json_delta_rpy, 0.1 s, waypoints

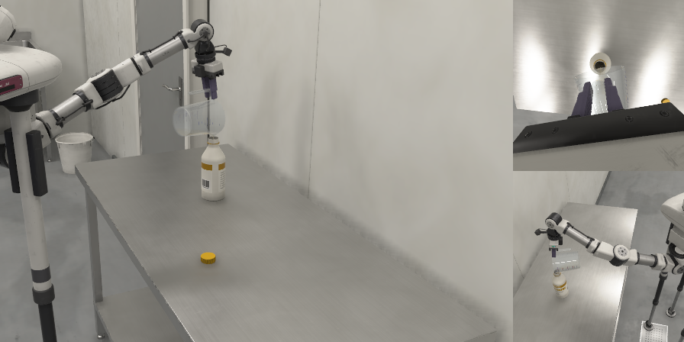R 804 -385 386, 15 -8 -99, -44 -90 0, 22. Camera -1137 -1161 899, 89 28 -35, 31 -95 3

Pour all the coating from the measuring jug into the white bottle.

{"arm": {"position": {"x": -18.0, "y": 10.1, "z": 4.1}, "rotation": {"roll": -3.6, "pitch": -6.6, "yaw": 0.3}, "grip": 0.00}}
